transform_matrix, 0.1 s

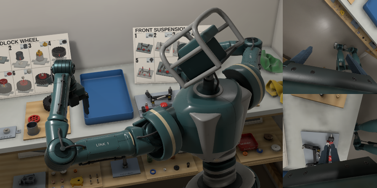R 414 -253 106, 0 0 -100, -98 19 0, 9. L 339 372 308, 0 0 -100, 0 -100 0, 110. Base. Camera -733 849 1213, 65 -49 -58, -61 -79 -3
right matrix: -0.187 -0.982 -0.005 0.414 -0.982 0.187 -0.005 -0.253 0.006 0.004 -1.000 0.106; gripper: 0.009
left matrix: 1.000 0.002 0.000 0.339 0.002 -1.000 0.000 0.372 0.000 0.000 -1.000 0.308; gripper: 0.110
base: 0.000 0.000 0.000

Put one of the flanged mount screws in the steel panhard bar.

right matrix: -0.186 -0.983 0.002 0.451 -0.983 0.186 0.000 -0.205 0.000 -0.002 -1.000 0.105; gripper: 0.000
left matrix: 1.000 0.002 0.001 0.339 0.002 -1.000 -0.001 0.372 0.001 0.001 -1.000 0.308
